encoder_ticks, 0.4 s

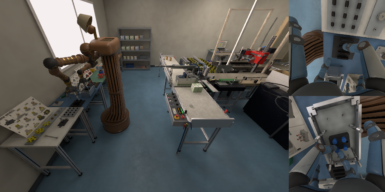R joints 33 53 -111 120 49 -93 -32, 415 14 136, 0 0 -100, -56 83 0, 8, tips 0 -13 178, 115 0 177, 0 14 178, -115 0 177. L joints 71 102 -138 135 61 -48 -58, 388 388 198, 0 0 -100, 61 79 0, 59, tips 0 40 179, 140 0 163, 0 -39 179, -145 0 159. Torso joints 548. Base. Camera -602 1650 1101, -1 -82 -58, -100 1 0
2429,2655,790,3409,2602,991,1682,8,0,-13,178,115,0,177,0,14,178,-115,0,177,2858,3213,477,3589,2736,1496,1390,59,0,40,179,140,0,163,0,-39,179,-145,0,159,548,0,0,2048

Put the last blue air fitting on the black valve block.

2431,2652,783,3401,2596,998,1678,0,0,9,163,115,0,177,-1,-19,154,-115,0,177,2858,3213,477,3589,2737,1496,1390,59,0,39,179,146,0,157,0,-39,179,-146,0,158,548,0,0,2048
